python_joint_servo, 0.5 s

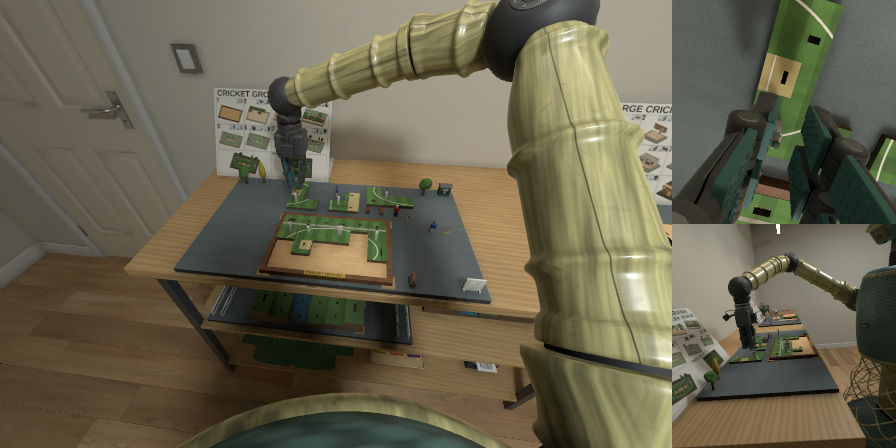R joints 125 13 51 84 -50 -69 65, 811 28 93, -1 0 -100, -24 -97 0, 19. Torso joints 506. Base. Head -7 42. Camera 134 -10 511, 74 -9 -67, -12 -99 0
arm.servo_j([2.177, 0.225, 0.885, 1.466, -0.871, -1.204, 1.139])
arm.gripper.move(0.019)
torso.move(0.506)
base.move(0.000, 0.000, 0.000)
head.move(-0.123, 0.733)

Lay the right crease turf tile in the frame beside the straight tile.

arm.servo_j([2.173, 0.223, 0.877, 1.476, -0.878, -1.183, 1.145])
head.move(-0.121, 0.733)
